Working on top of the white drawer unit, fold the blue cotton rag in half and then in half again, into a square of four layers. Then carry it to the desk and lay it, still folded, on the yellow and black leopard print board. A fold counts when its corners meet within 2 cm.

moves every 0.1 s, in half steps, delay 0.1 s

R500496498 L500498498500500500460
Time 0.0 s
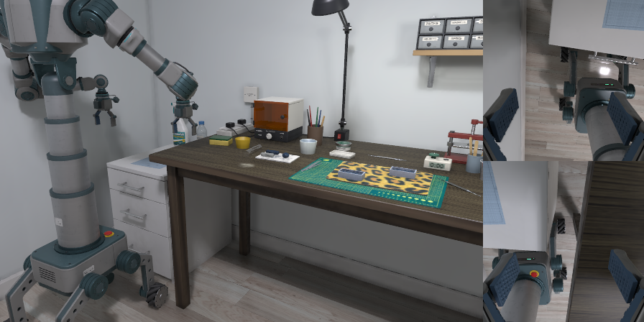C516 R432590661500600499590500456096e445525583 L327586692499600499590500456096e256535658

R500486498 L526500500500522500460
R500468498 L569502502500556500460
R500458498 L599504502502578500460
R501456496 L607506501502586500463
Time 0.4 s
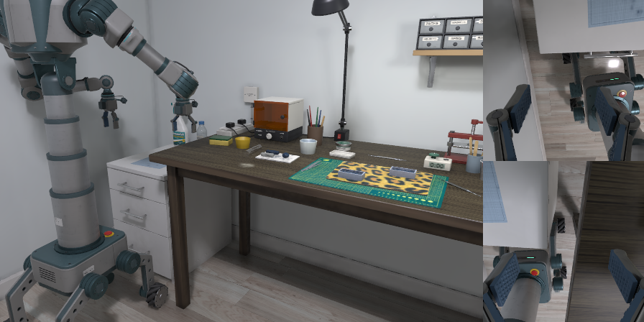C516 R432586661500600499590500456096e446525583 L337587693499600499575500434062e261535661

R503456493 L607508501502586500500
R501456492 L605510501500586498500
R500458488 L603514501500586498500
R502458486 L604518503502586498500
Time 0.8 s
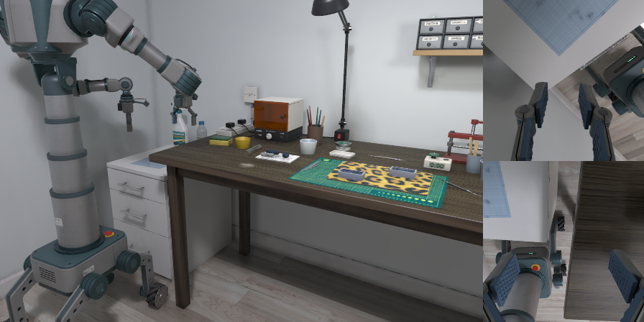C516 R432577660500600499590500456096e449522582 L360590693499600499520500402036e281532669

R505462479 L595530503502584498500
R508470471 L583546500502584498500
R507482475 L557540500502564498500
L524518499502530498500
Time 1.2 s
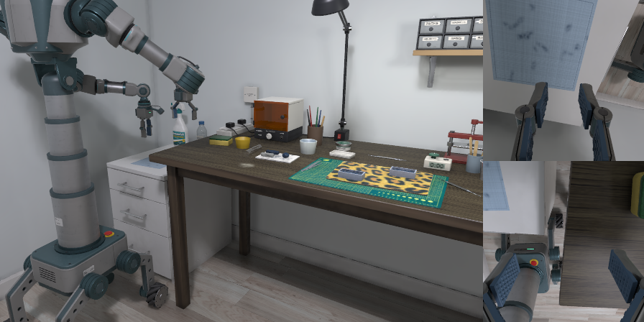C516 R434571655500600500590500456096e452520579 L379598694499600500460499408036e303526670

L502502500
hold
hold
hold
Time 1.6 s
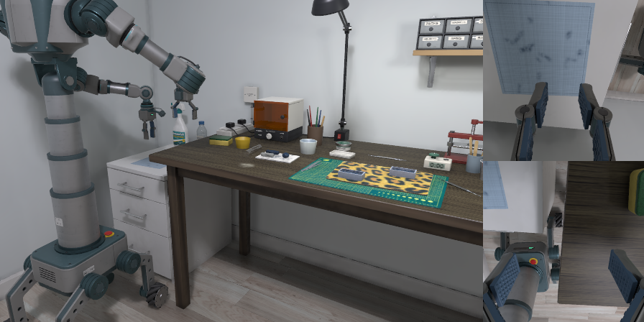C516 R434570655500600499590500456096e452519578 L381599694500600500453500412036e307525669

R498496498 L498496498
R495494497 L495494497
hold
hold
hold
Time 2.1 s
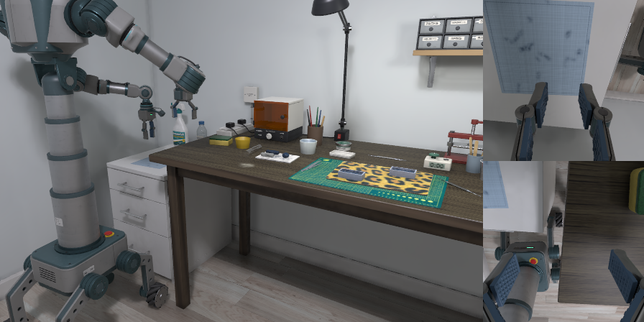C516 R434570654500600499590500456096e452519577 L380599694500600500453500412036e306526669

R498496500
R498494500 L498502498e505508495
R498494498e505508505 L498512498e507520491
Re507514505 L498522498e507532489
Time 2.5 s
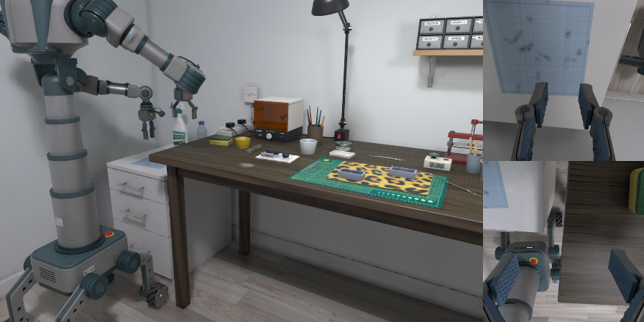C516 R434570655500600499590500456096e452519578 L380600694500600500453500411036e306526669

Re507520507 L498526498e507540491
Re507524509 L496530499e505544491
Re507526509 L498532498e505544491
Re505526509 L498532500e507542493
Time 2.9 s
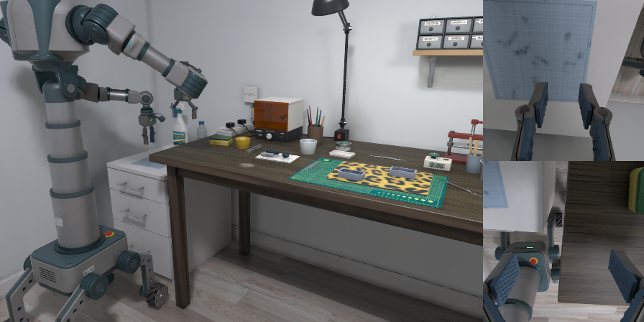C516 R434570654500600499590500456096e454523578 L380607694500600500453500411036e307535667

Re505526509 L498530498e507540493
Re503522508 L498524498e507534493
R498498498e503516508 L498516498e507526493
Re501508506 L498508500e507514495
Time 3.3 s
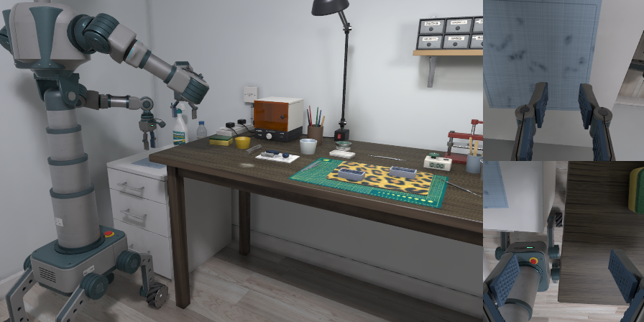C516 R434570654500600499590500456096e455529579 L380613694500600500453500412036e307544666

L498500500e507506495
hold
hold
hold
L496498501
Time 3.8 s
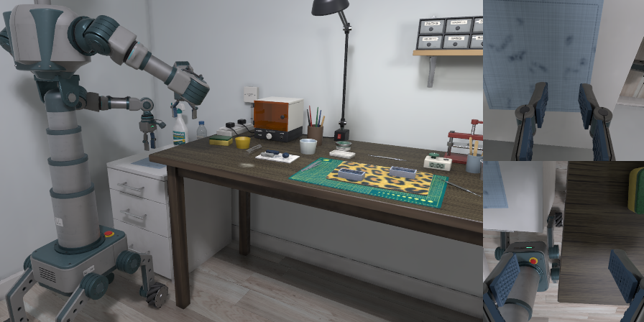C516 R434570654500600499590500456096e456530580 L381614694500600500453500412036e307546665

L495498507500498500500 B497500498
L494498513 B494500495
L492496517500496500500 B492500492
L489494524 B490500489
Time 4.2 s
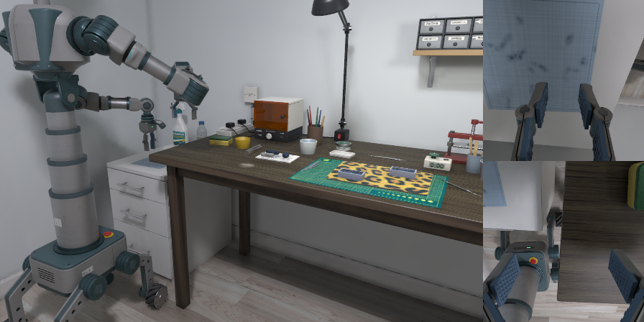C516 R434570652500600499589500455096e455530578 L380614694500600500454500411036e307546664

L488496530500496500500 B487500488
L488496532500494500500 B486500487
L486496532502494498500 B485500486
L486496532502494498500 B485500485
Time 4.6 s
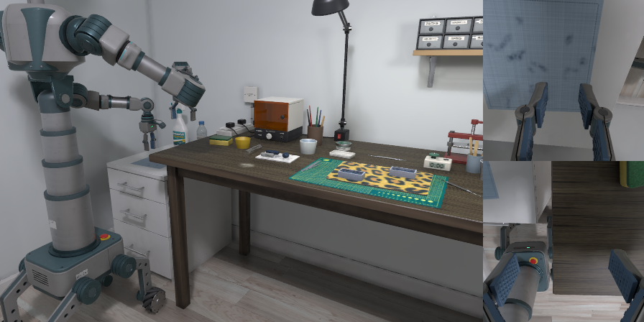C516 R434570643500600499588500452096e453530569 L380614694500600500454500411036e309543662

L486498532500494500500 B486500486
L490496530500496500500 B487500487
L490498528500496500500 B488500488
L489496524500496500500 B490500490
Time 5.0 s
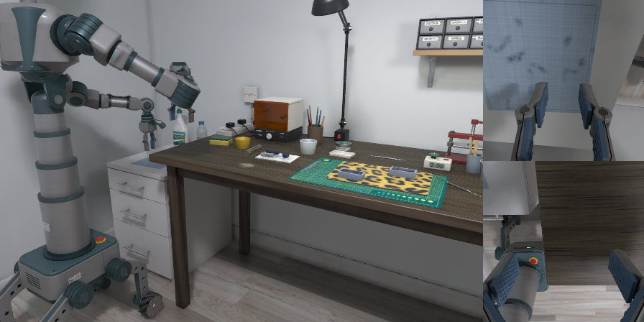C516 R434570634500600499586500448096e450530558 L380614694500600500453500412036e310541660

L492496517 B492500493
L495496509502498500500 B495500496
L497498505
L495498507 B500500499
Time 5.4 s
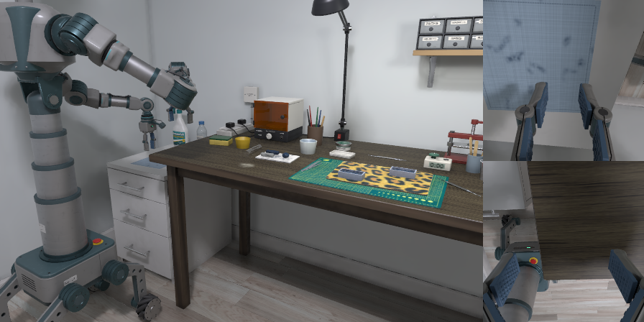C516 R434570629500600499585500447096e447530553 L380614693500600500453500412036e311540658

L493498505 B500500498
L490496501500498500500 B501500496
L486496500 B501500494
L484496502500496500500 B501500493
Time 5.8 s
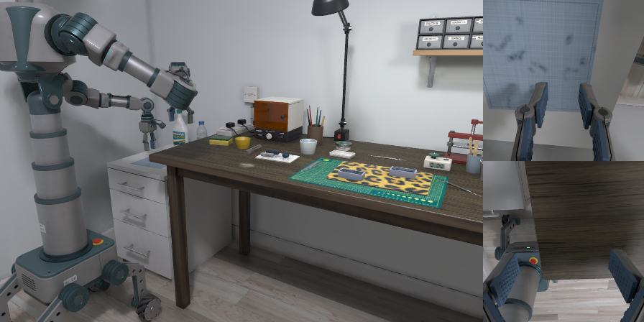C516 R434570628500600499584500446096e447530552 L380614694500600500453500412036e311540658

L480498503 B502500492
L478496503500496498500 B502499490
L475498506500494498500 B502499489
L472496504500494500500 B502500488
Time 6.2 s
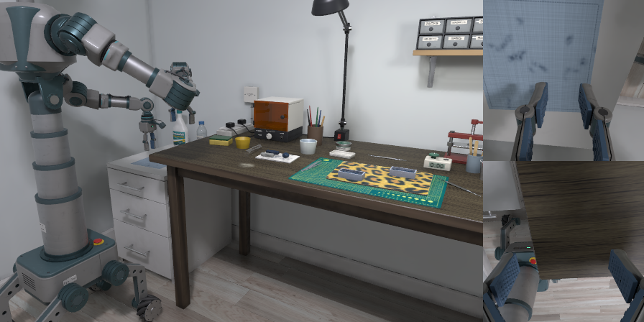C516 R437570626500600499583500444096e447530549 L380614694500600500454500411036e310541660

L469496507500494500500 B503500486
R496496501 L467496507500494500500 B503500484
L463498509500494500500 B503500483
L461498508498494500500 B503500483
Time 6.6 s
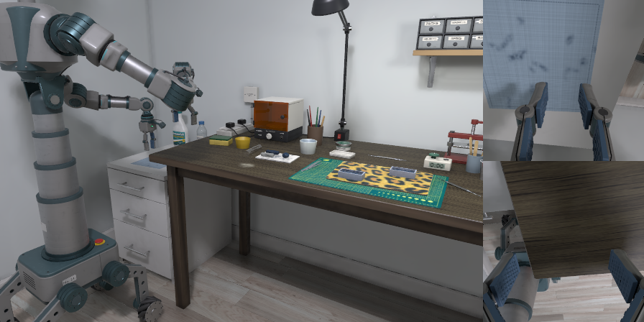C516 R440570622499600499580500440096e447530545 L380614694500600501454501411036e308543663

L459498508498492500500 B503499482
L457498508500492500500 B503499480
L457498508500492500500 B504499479
L455496510500492500500 B504500478
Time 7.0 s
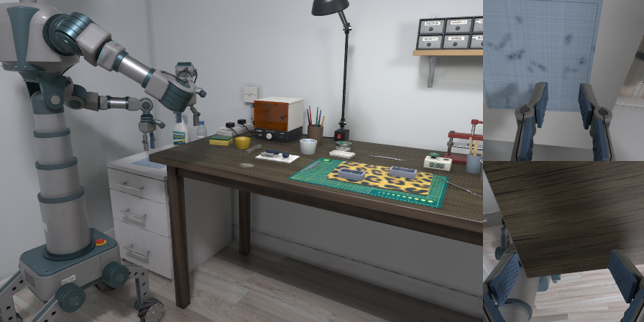C516 R443570616499600499577500436096e447530539 L380614694500600500454500411036e306545666

L453498511500490500500 B504500478
L451498511500490500500 B504499477
L449498511500490500500 B504499477
L449498511500490500500 B504499476
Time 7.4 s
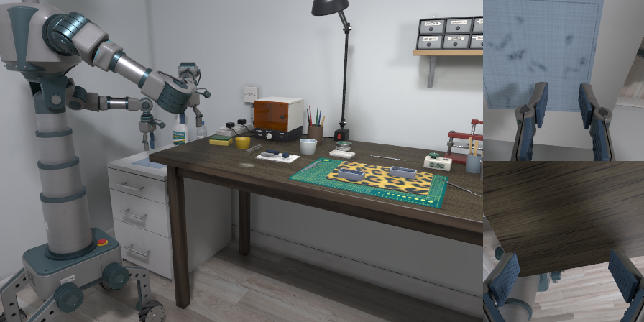C516 R448570609499600499572500431096e446530532 L380614694500600500454500411036e304547670

L447498510500490500500 B505500475
L447496512500490500500 B505500475
L449498511498492500500 B505500475
L447500512498490500500 B504499475
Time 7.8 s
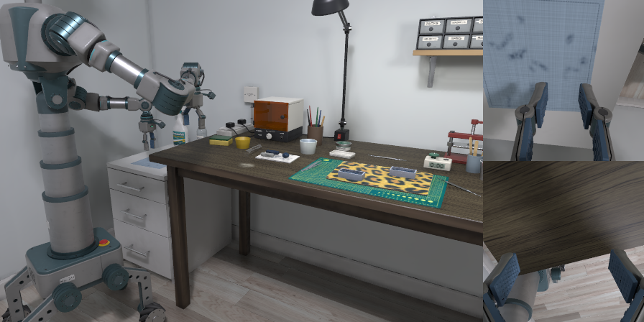C516 R452570602499600499567500426096e444530525 L380614694500600501454501411036e303548674

L447498512500490500500 B504499475
L449496509500490500500 B504499476
L449496509500490500500 B505499476
L449498511500490502500 B505499476
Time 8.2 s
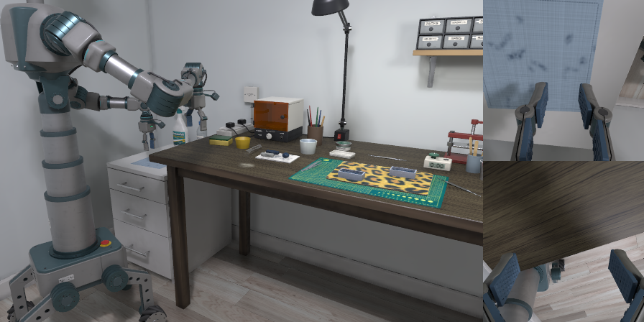C516 R455570593499600499561500421096e442530517 L380614694501600500454500411036e302548679

L451498511500490502500 B504500476
L451498511500490500500 B504500476
L451498509500492500500 B504500477
L455498510500492500500 B504499478
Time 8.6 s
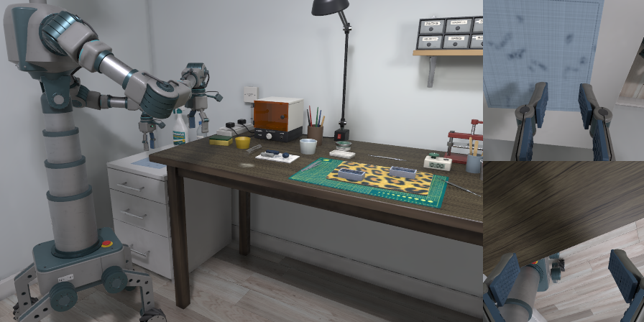C516 R458570585499600499555500417096e440530510 L380614694500600501454501411036e301546683

L457498510498492500500 B504499479
L457498508498492500500e465486511 B504499479
L461496508500492500500 B504500480
L463498507500492500500 B503500482
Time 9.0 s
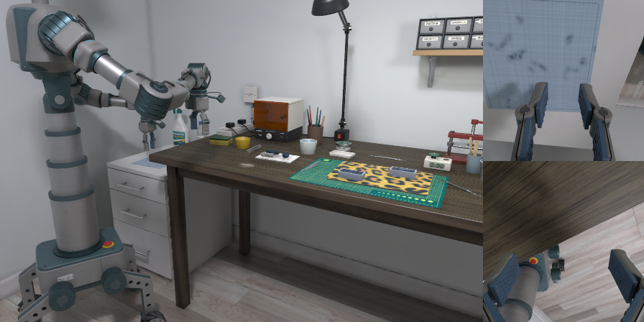C516 R460570578499600499550500413096e437530504 L380614694500600500454500411036e301544688

L465498507500492500500 B503500483
L465498507500494500500 B503499483
L469496507500494500500 B503499485
L473496506 B502500486
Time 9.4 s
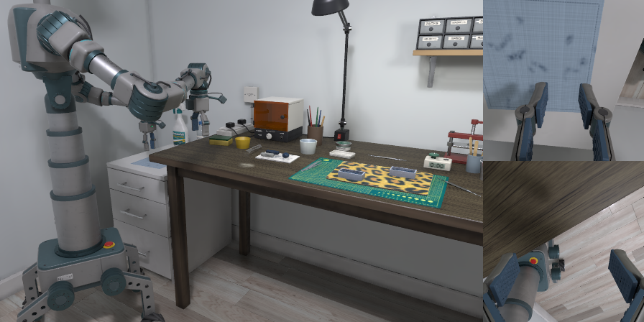C516 R461570572499600499546500411096e434530499 L380614695500600500454500411036e302541691

L472498504500496500500 B502500487
L476496503500496500500 B502500489
L480498503500496500500 B502500491
L484498502500496500500 B502500492
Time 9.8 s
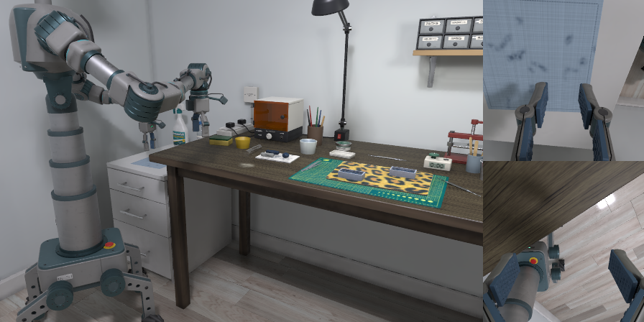C516 R462570568499600500542500409096e433530496 L380614694500600500454500411036e302539694

L484498502 B501500493
L488496502500498500500 B501500495
L492496499 B501500497
hold
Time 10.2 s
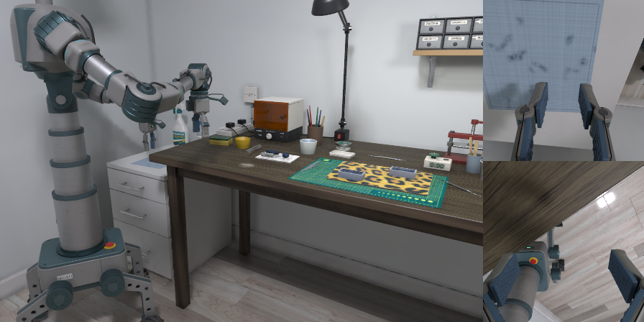C516 R462570566499600499541500409096e431530494 L380614695500600500454500411036e303538695

L498498500
hold
hold
hold
L503524504
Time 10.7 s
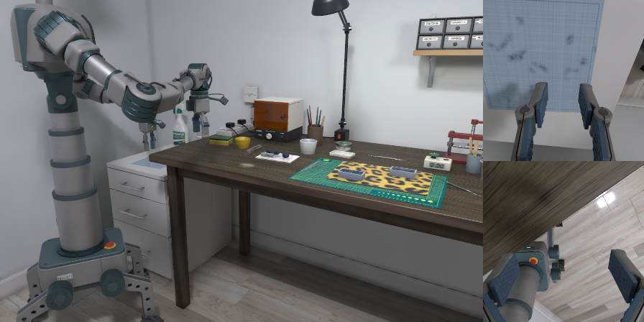C516 R463570566499600499541500409096e431530494 L380614695500600500454500411036e303538696

L507552507
L507564505
L505560503
L502550502
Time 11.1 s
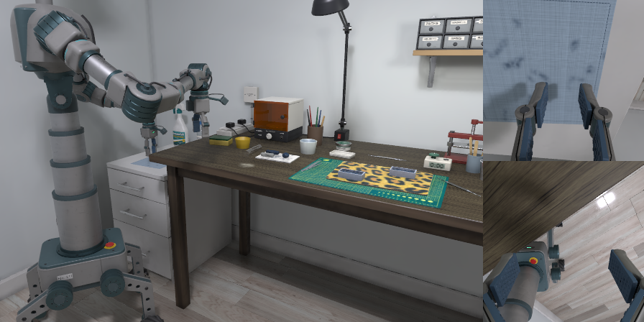C516 R463570566499600499541500409096e431530494 L381624696500600499454499411036e306542693

L500540500
L500530498
L498522498
L498516498
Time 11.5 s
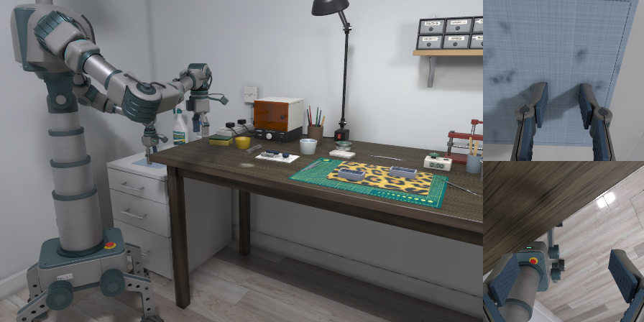C516 R463570566499600499541500409096e431530494 L381633696500600500454500411036e309545690

L498516498
hold
hold
L488510484500502500500
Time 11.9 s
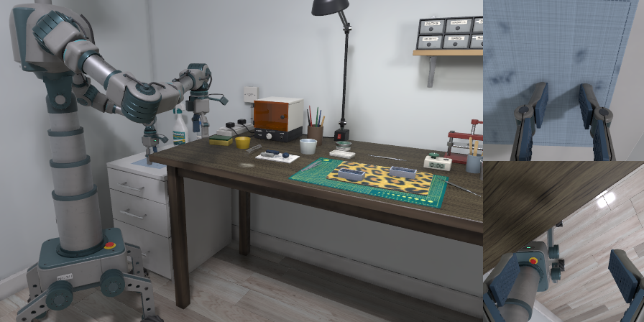C516 R462570565499600500541500409096e431530494 L381633696500600500454500411036e309546689

L475506467500504500500
L463504453500506500500
L456504448500508500500
L456504446500508500500
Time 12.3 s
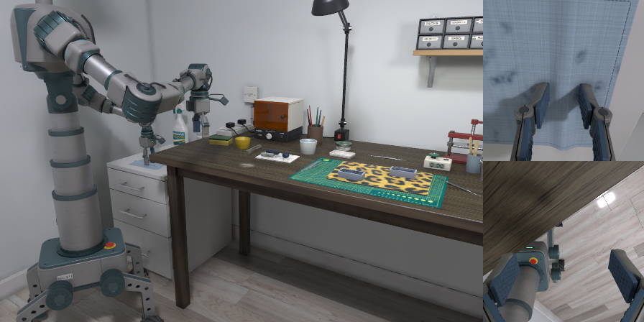C516 R463570566499600499541500409096e431530494 L379633692500600500452500412035e305545689

L458504445498508500500
L465504454498506500500
L473502467498506502500
L481484479
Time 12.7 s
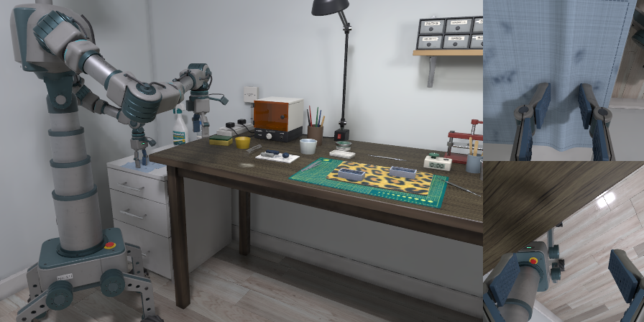C516 R463570566499600499541500409096e431530494 L370633681501600501447501415035e298544688

L486464484502500500512
L476454473520500487500
L457460454541500474500
L444480433550500467500
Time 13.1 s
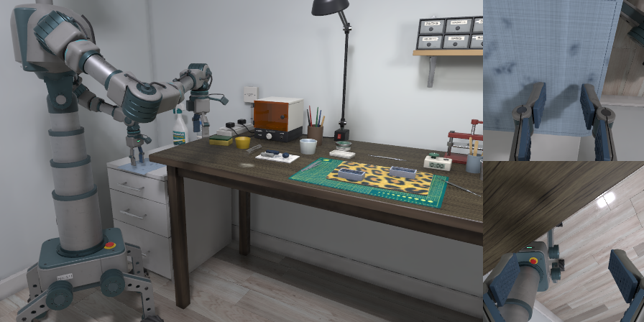C516 R463570566499600499541500409096e431530494 L366627676503600506446507416047e293541689

L445498429553500464500
L458516445555498464500
L473526467557498464500
L486534486557500464500
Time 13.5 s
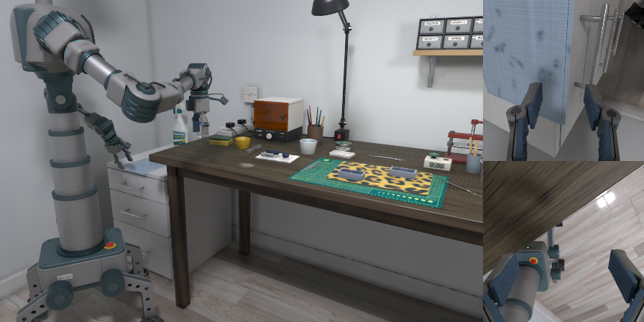C516 R462570566499600499541500409096e431530494 L356627664527587542453550427048e278545675

L496534499553500464500
L510524517535502477500
L523512531515502490500
L523502537
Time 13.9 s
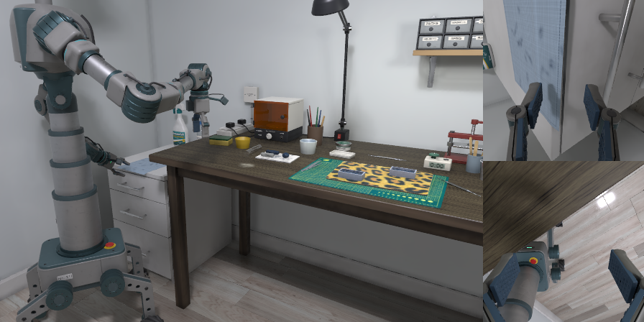C516 R463570565499600500541500409096e431530494 L355634664544559568468581451048e277553660

L518498530
L508496517
L503496506
hold
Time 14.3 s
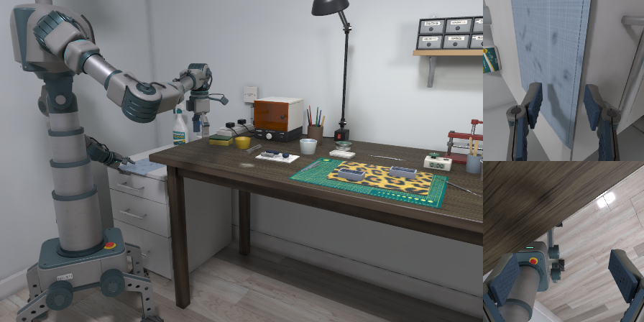C516 R463570566499600499541500409096e431530494 L359634670545557569469582452048e279554662

hold
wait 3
L500498498
hold
hold
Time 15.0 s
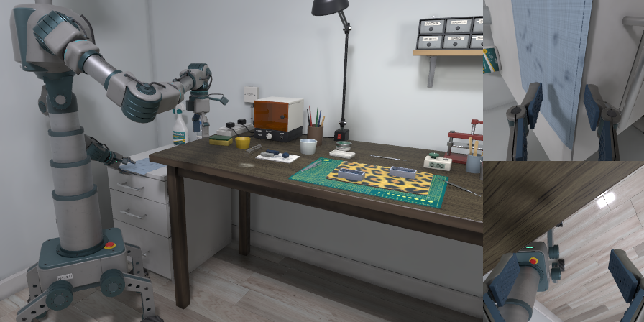C516 R463570566499600499541500409096e431530494 L360634670545557569469582452048e280554662

hold
L500498500500500500460
L500498500500500500460
L500498500500500500460
L498496500500500500469
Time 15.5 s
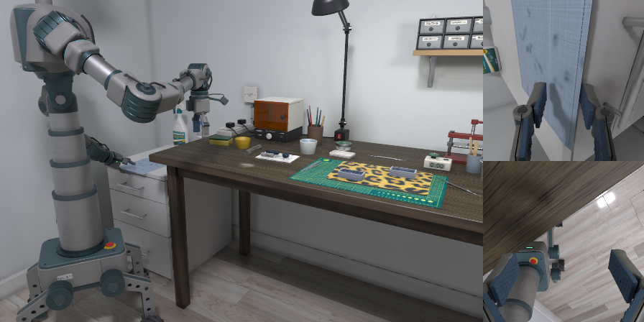C516 R463570566499600499541500409096e431530494 L360634670545557569468582452030e280554662

hold
hold
L500496502489500508500e495494505
L503488510465498523500e482480519
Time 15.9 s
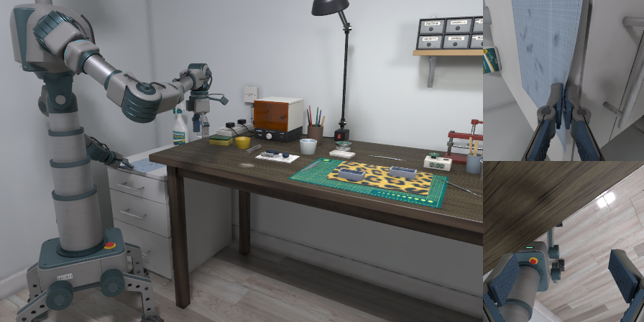C516 R463570566499600499541500409096e431530494 L360634670545557569468582452001e280554662

L506482515445500536500e493468553
L510478515435502540500
L514478516435502540500
L515480518435500542500
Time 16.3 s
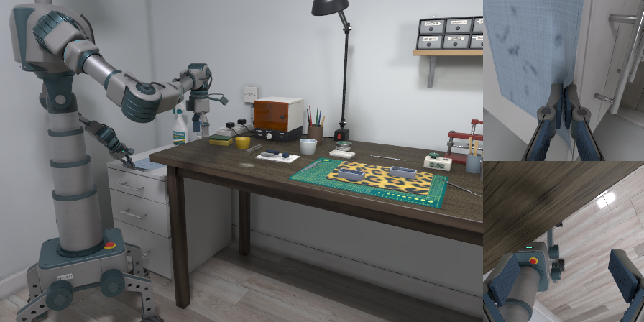C516 R463570565499600500541500409096e431530494 L361631673528585544454553429001e279548672

L515482522434500544500
L516482526434500544500
L519482534432500544500
L524482539428500547500
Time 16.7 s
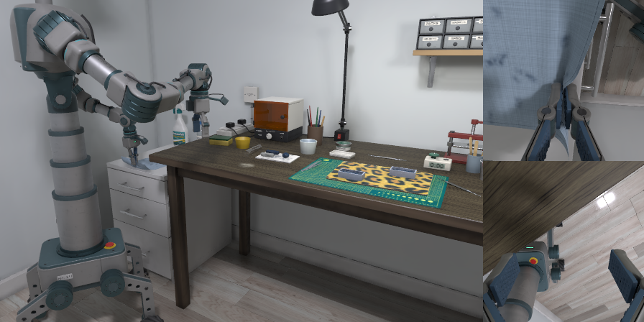C516 R463570566499600499541500409096e431530494 L364628677499600500446499416001e292542688

L530482542435500540500
L533482544455500527500
L533484546474500516500
L531486548487500510500
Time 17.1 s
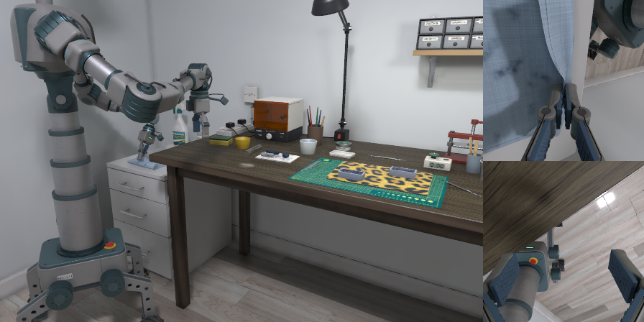C516 R463570566499600499541500409096e431530494 L370626687473586457453450428001e315545691

L531486548
L531486548
L529490546506502497500
L526498541507502495500
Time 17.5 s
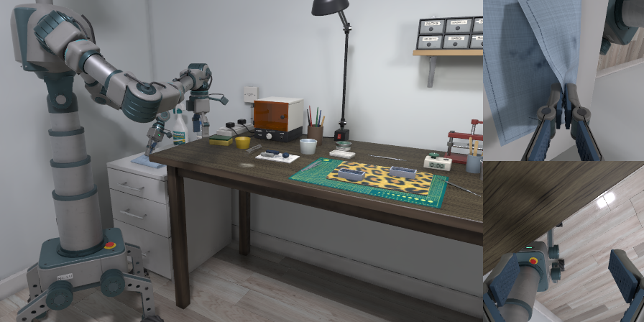C516 R463570566499600499541500409096e431530494 L378623697469582452455443431001e330543691

L521510533509500495500
L516524524509500495500
L508526513508500497500
L503512504
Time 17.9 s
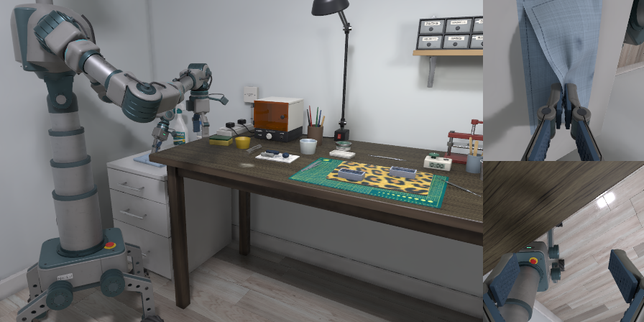C516 R463570566499600499541500409096e431530494 L382626705472585456453448429001e338542691

L500500500
hold
hold
hold
L500494500502500500534
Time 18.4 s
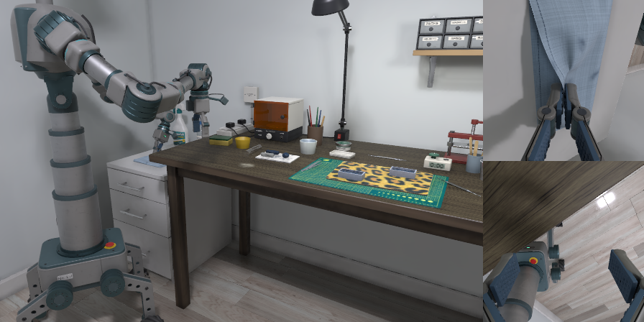C516 R463570566499600499541500409096e431530494 L383628706472586458453450428001e340542690

L500492502
L506486511
L513478520502500498500
L515466520511500492500
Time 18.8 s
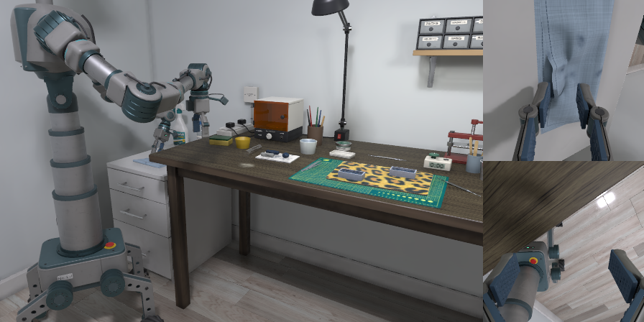C516 R463570566499600499541500409096e431530494 L384627708473587459453451427036e340541690

L510460515520494487500
L507468495526466486500
L508480475525434488500
L511492464525416490500
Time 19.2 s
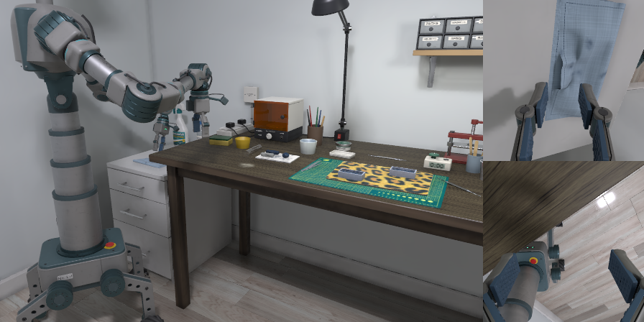C516 R463570566499600499541500409096e431530494 L387621710483593469457464417036e329540694

L513498462525414494500
L511504462524414501500
L511506464525414505500
L511510464525416507500
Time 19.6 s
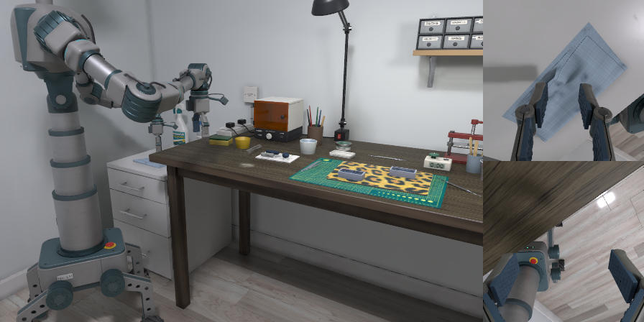C516 R462570566499600499541500409096e431530494 L390621702502599486522486403036e315544692

L509514464521416509500
L506522471513414508500
L505528479505420503500
L500536488500450500500
